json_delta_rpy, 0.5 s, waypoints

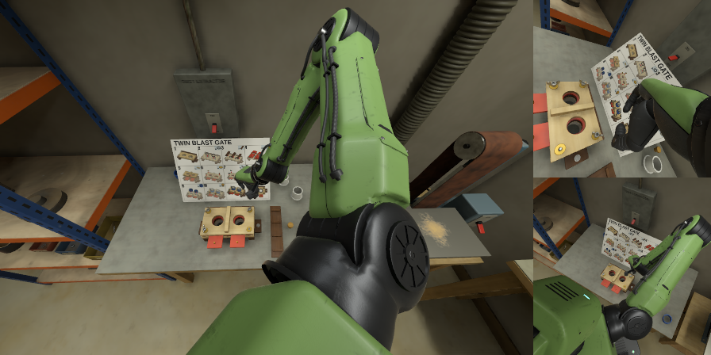R 398 -289 212, -1 0 -100, 100 -4 -1, 14, tips 17 26 106, 17 67 108, 6 44 74, -10 40 66. Base. Head -49 52. Camera 100 -56 764, 41 -47 -78, -75 -66 0

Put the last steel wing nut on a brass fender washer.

{"arm": {"position": {"x": -150.9, "y": -20.8, "z": -125.1}, "rotation": {"roll": 1.6, "pitch": -0.4, "yaw": 16.8}, "index": {"index_x": 0.2, "index_y": -0.7, "index_z": 0.4}, "middle": {"middle_x": -0.1, "middle_y": 0.1, "middle_z": 0.1}, "ring": {"ring_x": 0.0, "ring_y": 0.1, "ring_z": -0.5}}}
